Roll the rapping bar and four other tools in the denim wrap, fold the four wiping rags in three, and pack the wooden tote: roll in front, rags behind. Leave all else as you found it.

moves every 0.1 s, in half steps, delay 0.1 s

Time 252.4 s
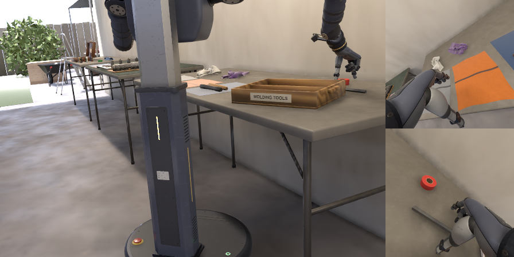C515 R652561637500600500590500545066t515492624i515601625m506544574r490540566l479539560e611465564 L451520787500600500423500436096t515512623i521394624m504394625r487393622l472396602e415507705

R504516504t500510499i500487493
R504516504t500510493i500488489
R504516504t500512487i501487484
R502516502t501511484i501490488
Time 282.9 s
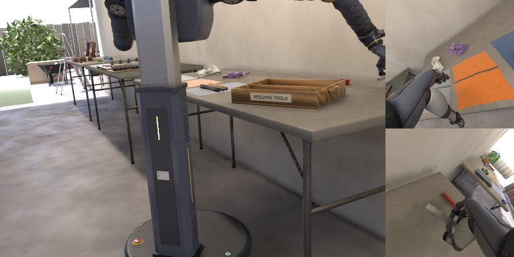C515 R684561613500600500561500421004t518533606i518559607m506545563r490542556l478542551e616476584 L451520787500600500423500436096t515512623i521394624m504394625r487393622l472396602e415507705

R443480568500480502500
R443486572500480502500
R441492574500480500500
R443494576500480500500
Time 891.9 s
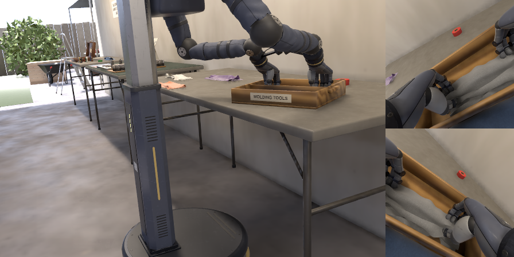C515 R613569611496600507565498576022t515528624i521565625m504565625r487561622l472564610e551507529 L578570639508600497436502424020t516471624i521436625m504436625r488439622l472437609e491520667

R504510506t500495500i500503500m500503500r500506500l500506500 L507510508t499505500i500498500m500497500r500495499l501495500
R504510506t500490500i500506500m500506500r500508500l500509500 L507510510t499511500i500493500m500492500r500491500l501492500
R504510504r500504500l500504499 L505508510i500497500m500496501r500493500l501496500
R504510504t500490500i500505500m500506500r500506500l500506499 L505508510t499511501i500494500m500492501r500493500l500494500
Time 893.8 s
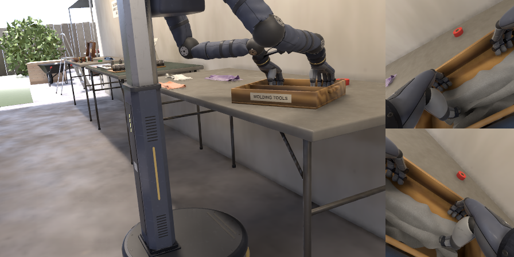C515 R616569615495600506565499576056t515509624i521580625m504580625r487578622l472580609e553507533 L582570643507600496436502424055t515490624i521420625m504419626r487421621l472420610e493520669

R506508506t500508500i500498500m500498500r500498500l500498500 L507508510t500490500i500504500m500503500
R506508506t499504500m500498500r500502500l500502500 L507506512t500494500i500502500r500500501l500500499
R507508508t500505500i500498500m500499500r500497500l500497500 L507506512t500494500i500502500m500503500r500499500l500499500
R507508508t500510500i500495500m500498500r500496500l500497500 L509508509t500498500i500501500m500501500r500501500l500501500
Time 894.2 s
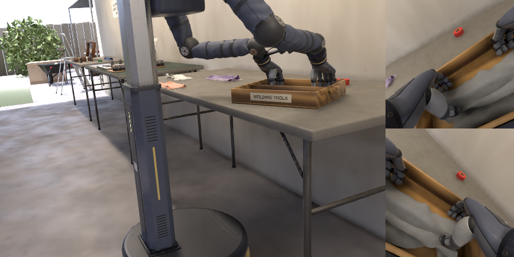C515 R617569616495600506565499576052t516511624i521577625m504578625r487577622l472578609e554507534 L582570644507600496436502424050t516487624i521423625m504422626r487423622l472422609e493520669

R507508508t499506500i500498500m500496500r500499500l500499500 L509508509t500494500i500503500m500502500r500506500l500505500
R507508508t499506500r500501500 L509508509t500495500i500502500m500502500r500501500l500501500
R507508508t499505500i500499500m500497500r500501500l500500501 L511508509t500494500i500503500m500503500r500501500l500501500
R507508508i500499500m500499500r500499500l500499500 L511508509t500494500
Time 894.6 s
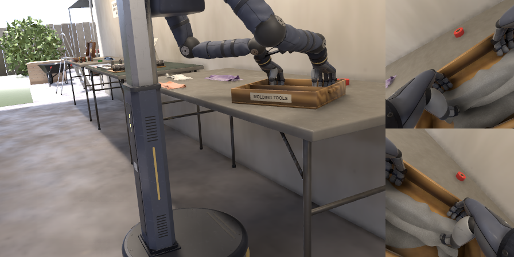C515 R618569617495600506565499576045t515514624i521574625m504574625r487575622l472577609e555507536 L584570646507600496436502424047t515488624i521425625m504425625r487426622l472424609e494519670

R507508508t500506500 L509508511t500494500i500501500
Ri500498500m500499500r500493500l500494500 Lt500494500
Rt500511499i500495500m500498500l500494500 Lt500494500
Rt501517497i500492498m500496499 Lt500494500
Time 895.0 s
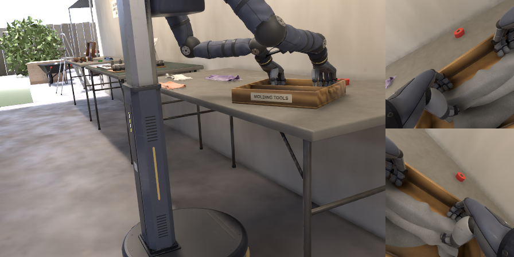C515 R618569618496600506565498576040t515516625i521572625m504571625r487571622l472573609e555507537 L585570647507600496435502424044t515486624i521427625m504427625r487426622l472424609e495519670

Rt499503500i500502500m500503500r500505500l500504500 Li500503500m500502500r500507500l500506500
Rr500506500l500506500 Lt500488498i500506499m500503499
Rt499493501m500505501 Lt501482497i500509498m500505499l500506500
Rt499492501m500506501 Lt500496500i500497500m500498500r500495500l500495500
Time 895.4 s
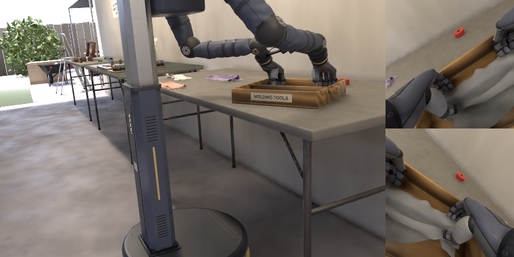C515 R618569618495600506565498576030t516526623i521572625m504570624r487573622l472575609e555507537 L585570647507600496436502424035t515481624i521431625m504429625r487432622l472430609e495519670

R502504502t498491501 L502504504r500493500
R502502500t498490502i500501500m500508501r500501500l500501500 L502498504t499507502i500493501
R504494500t498490502 L502492502t499508501i500497500m500496500r500497500l501497500e503498508
R504486500502500498500t499490501i500502500m499509500r500502500l500502500 L502484504502500498500t499508501i500498500m500496500
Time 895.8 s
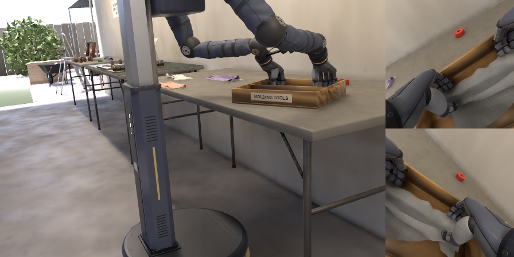C515 R618569618495600506565498576037t515521624i521574625m504572625r487574622l472576609e555507537 L585569647507600497436502424035t515477624i521427625m504428625r487426622l472424609e495519670

R504476500t499493500m499508500 L502474502t499506500i500498500m499495500r500498500l500498500
R500468496t500499500i500502500m499506500r500502500l500502500 L498468500t500502500i500498500m499495500r500498500l500498500
R497458492t501503499i500502500m500501500l500502500 L492460499i500498500m500497500r500498500
R493450490498498500500t501502500i500503500m501498500r500503500l500503500 L486452497t501501500i500497500r500497500l500497500
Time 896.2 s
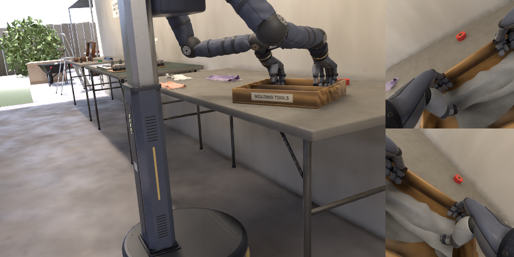C515 R619564618496600507565497576050t514513625i521576625m503581626r487576622l472578609e555507535 L585564647508600498436503424045t514484624i521424625m504422625r487424622l473422610e495519672

R491444489 L484444495500500502500
R491440489496500502500t500498500i500503500m500499500r500503500l500503500 L483438493500500504500t500502500i500497500m500499500r500497500l500497500
R491440489 L484438495t500502500e508496505
R491440489498500500500i500502500m500501500r500502500 L484442497498500504500t500502500i500498500m500498500r500498500l500498500
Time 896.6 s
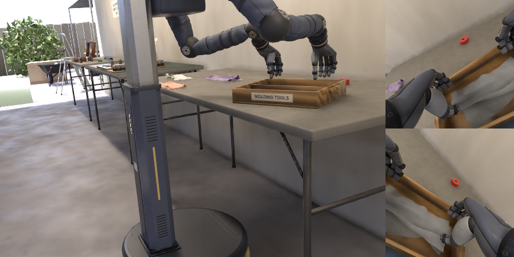C515 R617551615496600505565499576050t515514625i521579625m504579626r487579622l472582609e557504530 L581551646507600497436502424049t515485624i521421625m504421625r487421622l473418610e494519672

R491454491498500500500 L488456499
R494470496 L492472497
R498486498 L496486498
R500494500
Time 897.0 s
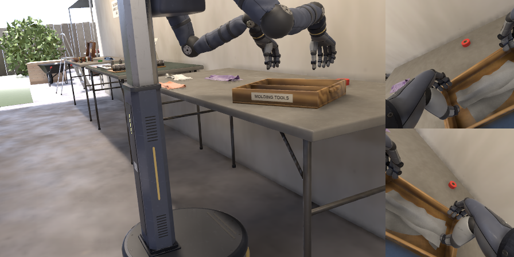C515 R616543613496600504565499576052t515513625i521580625m504580626r487581622l472582609e558501527 L578543646505600497436501423052t515486624i521420625m504420625r487419622l472417610e496518672

hold
hold
L500510500t500498500i500502500m500502500r500502500l500501500
L502522502t500495500m500501500r500506500l500506500
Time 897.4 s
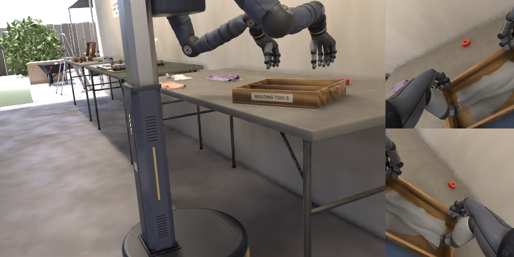C515 R616542613496600504565499576052t515513625i521580625m504580626r487581622l472582609e558501527 L579543646505600497436501424052t515486624i521420625m504420625r487419622l472417610e496518672

L506540504498500500500t500496500i500503500m500503500r500503500l500502500
L510554503t500495500i500508500m500509500r500505500l500506500
L510562503498500500500t500496500i500505500m500510500r500505500l500503500
L508560503498502500500t500496500i500505500m500505500r500505500l500507500
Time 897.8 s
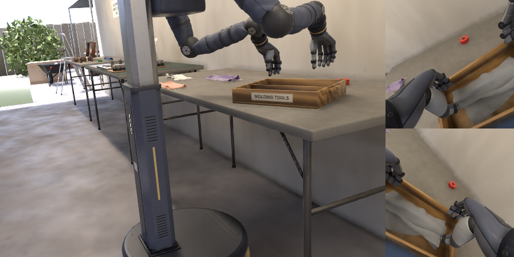C515 R616542613496600504565499576052t515513625i521580625m504580626r487581622l472582609e558501527 L580552646505600496436500424040t515481625i521426625m504426625r487425622l472423610e494519672

L506554502t500496500i500504500m500504500r500506500l500503500e496500504
L504550502t500496500i500504500l500504500
L502542502t500498500i500501500m500500501l500503500
L500536500t500495499i500502500m500501500
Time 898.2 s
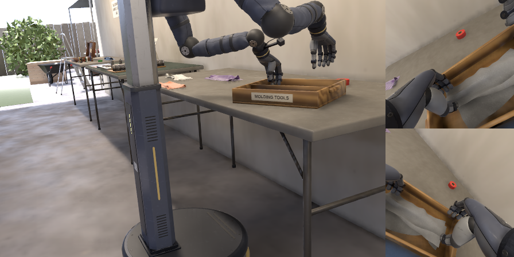C515 R616542613496600504565499576052t515513625i521580625m504580626r487581622l472582609e558501527 L581564647504600495435499424030t515477625i521431625m504432625r487431622l472428610e493519672

L500528500t500498500
L498524500t500494499i500503500m500503499
L498516500t500501500i500499500m500501500l500501500
L498510498t500501500i500499500l500500499
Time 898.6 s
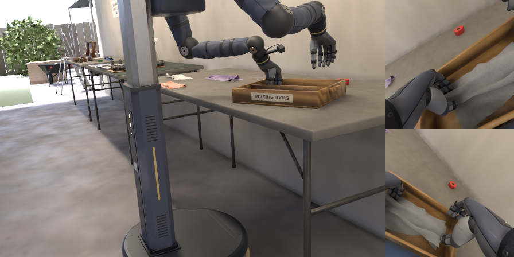C515 R616543613496600504565499576052t515513625i521580625m504580626r487581622l472582609e558501527 L581570647505600495435499424025t515473624i521433625m504433625r487432622l472429610e493520671

Li500499500m500499500
hold
Lm500499501
Lt499502501m500499501
Lt500504501i500499500m500496501r500498500l500498501
R500500500 Lt500505501m500496501
L496506498t500507500i500497500m500494501r500496500l500497500
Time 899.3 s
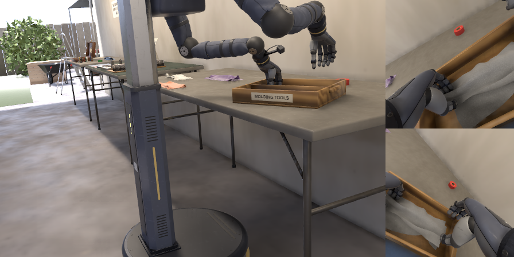C515 R616542613496600504565499576052t515513625i521580625m504580626r487581622l472582609e558501527 L581570647505600495435500424027t515473624i521431625m504432625r487431622l472428609e493520671

L496506496t500508500m500494501
L496506494t500508500i500497500m500494501r500497500l500498500
L496506494t500508500i500497500m500493501r500498500l500497500
L496506498t500503500i500496500m500491501r500496500l500496500
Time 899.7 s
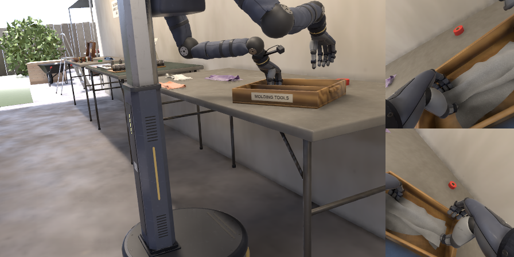C515 R616542613496600504565499576052t515513625i521580625m504580626r487581622l472582609e558501527 L581570646505600495435500424038t515481624i521428625m504428625r487427622l472425609e492520671

L496506498t500500501m500492501
L496506498t500501500i500496500m500490501r500496500l500496500
L496506498t500501500m499491502
L496506498t500503500i500496500m499491502r500497500l500497500
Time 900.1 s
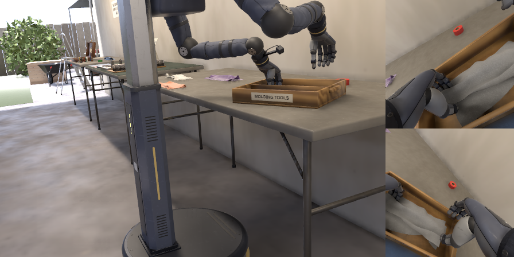C515 R616542613496600504565499576052t515513625i521580625m504580626r487581622l472582609e558501527 L580570645505600495435500424045t515483625i521423625m504422624r487423622l472421609e492520670

L496506498t500503500i500497500m499492502l500498500
L496506500
Lt500501500
L498506502
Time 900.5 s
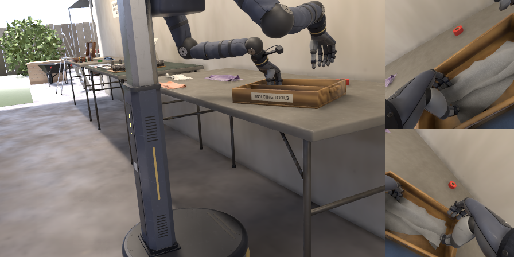C515 R616542613496600504565499576052t515513625i521580625m504580626r487581622l472582609e558501527 L580570644505600496435500424052t515486624i521420625m504418625r487421622l472419609e492520670

Li500501500
Lm500496502
hold
Lm500497502
hold
L498504502m500498501
L498500502
L498490502498498502500m500499501
L498478502496498502500
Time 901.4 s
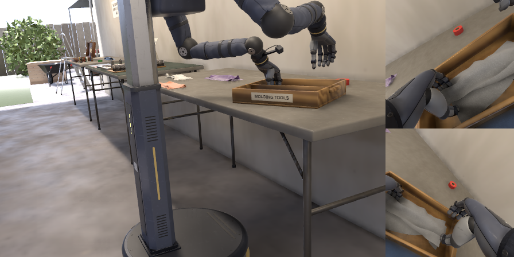C515 R616543613496600504565499576052t515513625i521580625m504580626r487581622l472582609e558501527 L580569644505600495435500424052t515486625i521421625m504418626r487421622l472419609e491520670

L498464502m500502500
L496454504500500502500i500499500m500502499r500499500l500499500e509496511
L496442502m500502499
L498434502m500501499
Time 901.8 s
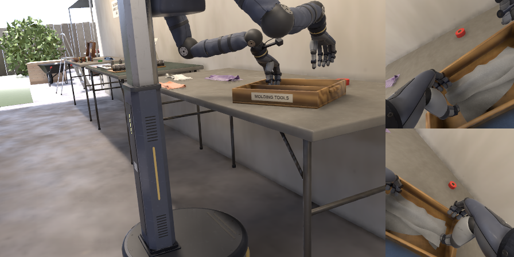C515 R616542613496600504565499576052t515513625i521580625m504580626r487581622l472582609e558501527 L579561645504600494436498424051t515486625i521421625m504419626r487420622l472418609e492520671

L498430502
L496430500502500500500
L496444500
L498462502
